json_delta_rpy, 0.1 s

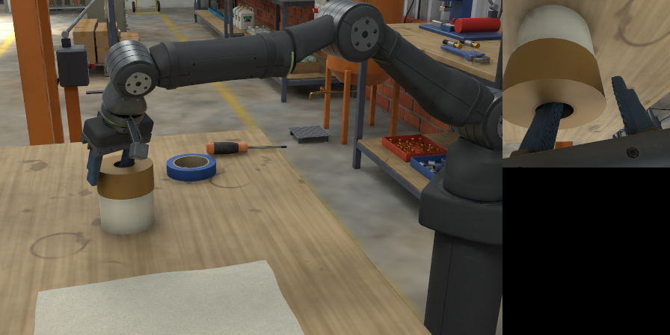R 634 -519 111, -10 -42 -90, 97 -24 0, 56. Camera 1372 234 515, -79 -49 -36, -52 85 0

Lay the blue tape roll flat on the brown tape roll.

{"arm": {"position": {"x": -2.1, "y": 5.8, "z": 13.1}, "rotation": {"roll": 0.5, "pitch": -0.2, "yaw": -0.6}}}
